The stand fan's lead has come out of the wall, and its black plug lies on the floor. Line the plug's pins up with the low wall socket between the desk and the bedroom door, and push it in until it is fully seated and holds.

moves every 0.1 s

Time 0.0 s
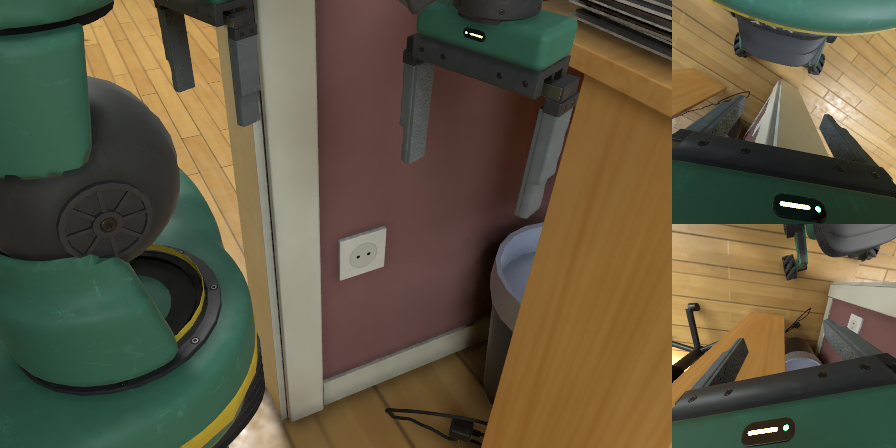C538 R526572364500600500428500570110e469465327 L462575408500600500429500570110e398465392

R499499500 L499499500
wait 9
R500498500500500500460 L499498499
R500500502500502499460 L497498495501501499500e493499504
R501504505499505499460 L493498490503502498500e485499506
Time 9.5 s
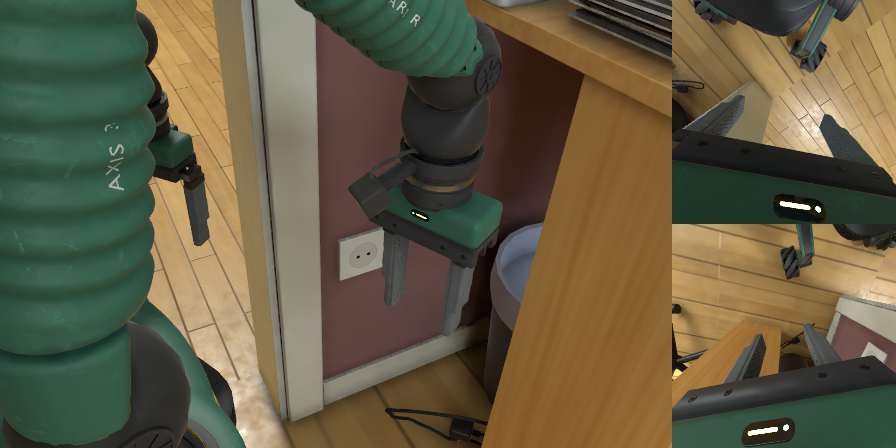C538 R519612361500600499423501563056e469501318 L437629416500600500409500542110e396502382

R500522500e501521501 L500522500e501521501
R500526500e502522502 L499526499e503523503
R499524500e502522502 L499525500e503522502
R499521499e500521500 L500521500e501521501
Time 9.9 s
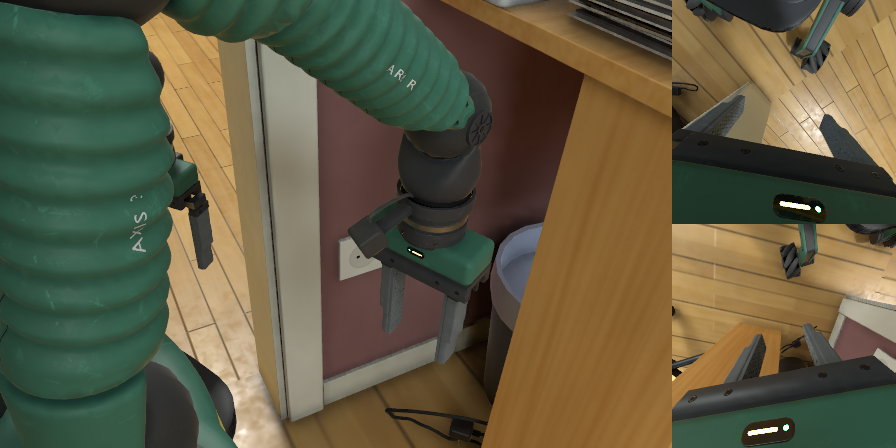C538 R519623361500600499423501563056e470510319 L437640417500600500410500543110e397512383

R499518499e499521499 L500518499e499520499
R500518500e499521499 L499518500e499521499
R500519500e500521500 L499519500e499521499
R500520500e500521500 L500520500e500521500
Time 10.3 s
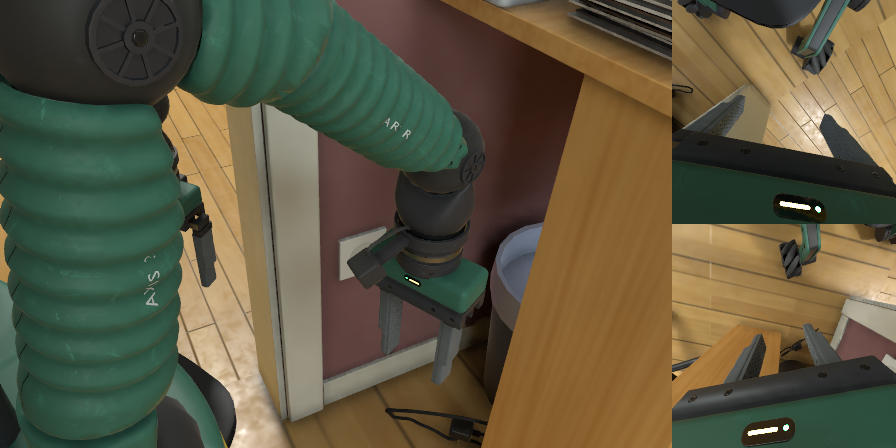C538 R519632361500600499423501563056e470519319 L437648417500600500410500543110e397521382

R499521500e500521500 L500521499e501521501
R499520500e500521500 L500520499e500521500
R500520500e500521500 L499520500e500521500
R500519500e499521500 L500519500e500521500
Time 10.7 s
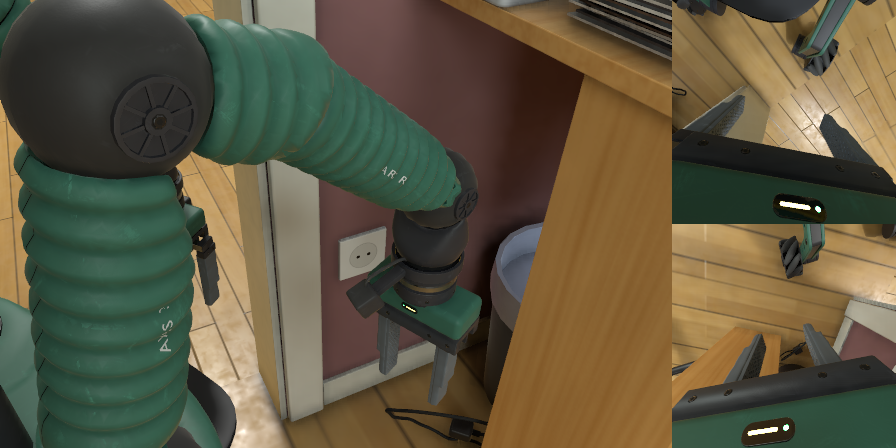C538 R519641361500600499423501563056e470528319 L437658416500600500409500543110e397530383

R500518500e499521499 L500519500e499521500
R499518499e499521499 L500519500e499521499
R500516499e498521498 L500516500e498520498
R500512500e498518498 L500511500e496517497
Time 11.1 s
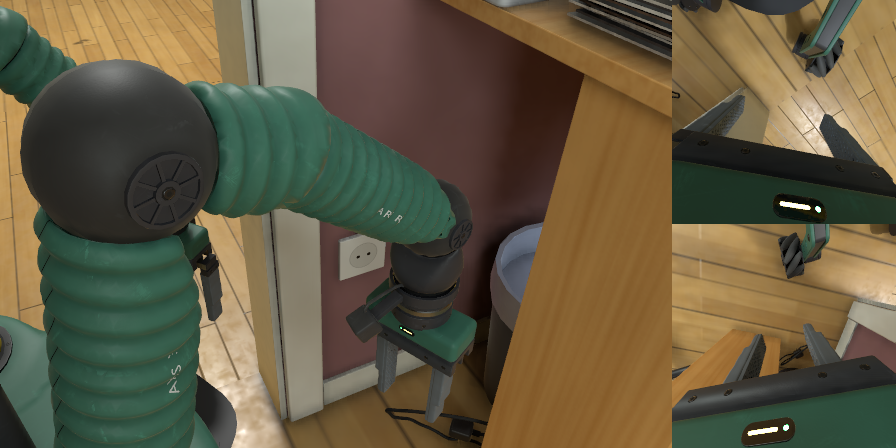C538 R519649361500600499423501563056e469537318 L437665416500600500409500543110e397539382

R500505500 L499505500e497509498
hold
hold
hold
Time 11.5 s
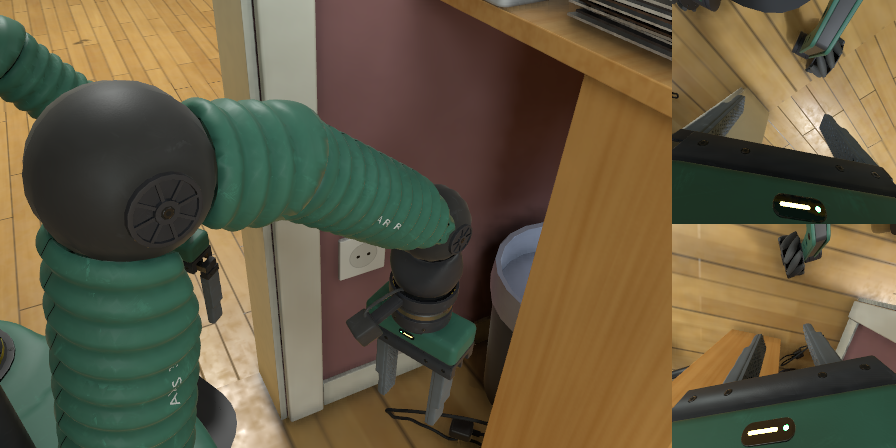C538 R519650361500600499423501563056e469540318 L437666416500600500409500543110e396541382

hold
R502503503500503499500
R504507508499506498500
R508511514498509497500
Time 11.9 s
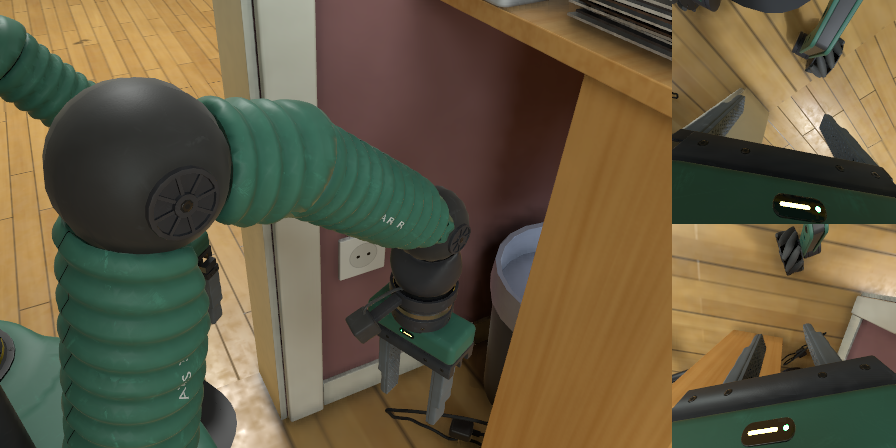C538 R520652363502600497427503568056e471540320 L437666416500600500409500542110e396541382

R511516518498512496500
R513521522498515495500
R515525525498517494500
R517527528499518494500
